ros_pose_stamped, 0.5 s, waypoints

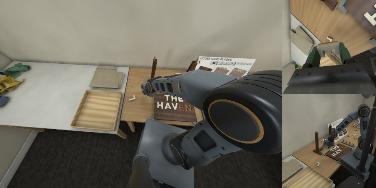R 347 248 951, 33 29 -90, -44 -79 -42, 55. Base. Head 17 60. Camera 4 185 1497, 48 14 -87, 28 -96 0
pose: {position: {x: 0.3471, y: 0.2480, z: 0.9514}, orientation: {x: -0.938, y: 0.262, z: -0.123, w: 0.192}}
gripper: {position: 0.0548}
base: {forward: 0.0000, left: 0.0000, turn_left: 0.000}
head: {pan: 0.288, tilt: 1.048}

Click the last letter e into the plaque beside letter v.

pose: {position: {x: 0.3886, y: 0.1395, z: 0.9647}, orientation: {x: -0.969, y: -0.061, z: -0.228, w: 0.079}}
gripper: {position: 0.0451}
base: {forward: -0.0001, left: 0.0000, turn_left: 0.000}
